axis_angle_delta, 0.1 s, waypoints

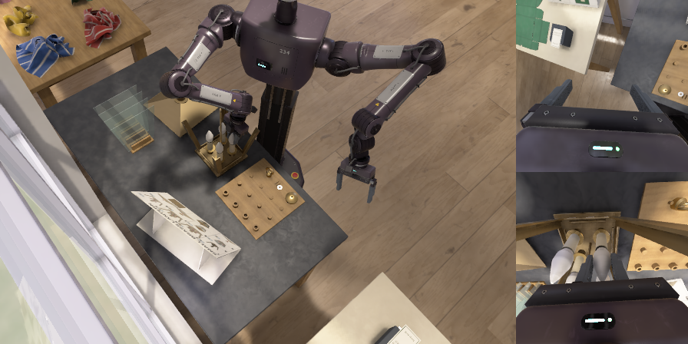R 243 -113 139, 17 -9 -98, 46 89 0, 32. L 450 426 397, 41 22 -88, -27 -90 -35, 110. Base. Camera 1204 238 1725, -47 -10 -88, -33 94 7

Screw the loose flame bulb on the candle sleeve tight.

right position: 0.0 -0.1 0.0; rotation: 0.00 0.00 -1.00 24.0; gripper: 2.8
left position: 0.0 0.0 0.0; rotation: -0.22 0.05 0.98 0.3
base: 0.0 -0.1 0.0
